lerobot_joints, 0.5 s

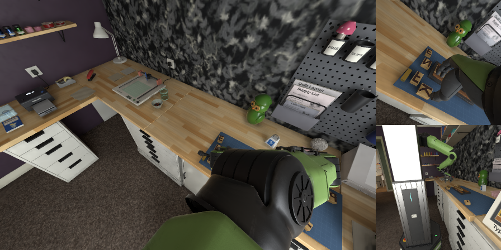R joints -46 49 128 -90 118, 196 -414 861, 0 1 -100, 10 -100 -1, 55, tips 15 12 125, 24 81 126, 6 82 126, -10 40 66. Torso joints 795. Base. Head -48 50. Camera 102 -58 1546, 43 -48 -77, -74 -67 0
{"j1.pos": -45.6, "j2.pos": 48.9, "j3.pos": 127.7, "j4.pos": -89.8, "j5.pos": 118.1, "grip.pos": 57, "thumb_x.pos": 14.6, "thumb_y.pos": 12.0, "thumb_z.pos": 124.5, "index_x.pos": 23.6, "index_y.pos": 81.3, "index_z.pos": 125.5, "middle_x.pos": 6.2, "middle_y.pos": 82.2, "middle_z.pos": 125.6, "ring_x.pos": -9.8, "ring_y.pos": 40.0, "ring_z.pos": 65.7, "t1.pos": 795.1, "forward.pos": 0.0, "left.pos": 0.0, "turn_left.pos": 0.0, "pan.pos": -48.0, "tilt.pos": 49.9}

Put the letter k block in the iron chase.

{"j1.pos": -46.5, "j2.pos": 50.4, "j3.pos": 129.4, "j4.pos": -91.0, "j5.pos": 119.6, "grip.pos": 57, "thumb_x.pos": 14.7, "thumb_y.pos": 11.6, "thumb_z.pos": 124.6, "index_x.pos": 23.6, "index_y.pos": 81.5, "index_z.pos": 125.6, "middle_x.pos": 6.2, "middle_y.pos": 82.3, "middle_z.pos": 125.6, "ring_x.pos": -9.8, "ring_y.pos": 40.0, "ring_z.pos": 65.8, "t1.pos": 737.8, "forward.pos": 0.0, "left.pos": 0.0, "turn_left.pos": 0.0, "pan.pos": -47.9, "tilt.pos": 49.9}
